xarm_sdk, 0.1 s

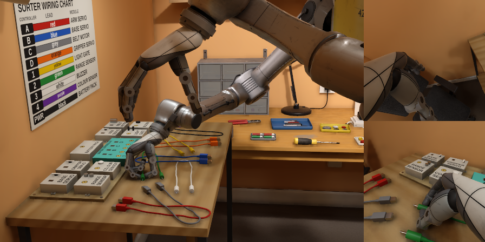R 636 -253 3, 4 54 -84, 100 -7 0, 0, tips 18 38 122, 19 62 123, 7 47 80, -11 43 71. L 638 219 338, 0 0 -100, -100 0 0, 104, tips 9 10 133, 25 -112 135, 6 -113 135, -11 -113 131. Base. Camera 757 989 545, -19 -94 -28, -98 21 -4
right.set_servo_cartesian([636.1, -252.6, 3.2, -180.0, -32.9, 85.8])
right.set_gripper_position(4)
right.move_thumb(17.6, 37.7, 121.7)
right.move_index(18.9, 62.0, 123.1)
right.move_middle(6.9, 46.7, 79.8)
right.move_ring(-10.6, 43.5, 70.7)
left.set_servo_cartesian([637.8, 218.5, 337.8, 179.9, 0.0, -90.0])
left.set_gripper_position(850)
left.move_thumb(8.8, 9.9, 133.1)
left.move_index(24.9, -112.5, 134.8)
left.move_middle(6.5, -112.6, 135.3)
left.move_ring(-11.4, -113.3, 131.3)
base.move(0.0, 0.0, 0.0)

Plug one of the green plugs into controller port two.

right.set_servo_cartesian([636.2, -252.8, 2.6, -179.9, -33.0, 85.7])
right.set_gripper_position(0)
right.move_thumb(20.6, 65.7, 107.7)
right.move_index(24.9, 36.0, 105.1)
right.move_middle(6.8, 46.8, 76.3)
right.move_ring(-10.6, 43.5, 67.7)
left.set_servo_cartesian([637.8, 218.4, 337.9, 179.9, 0.0, -90.0])
base.move(-0.1, -0.1, 0.0)
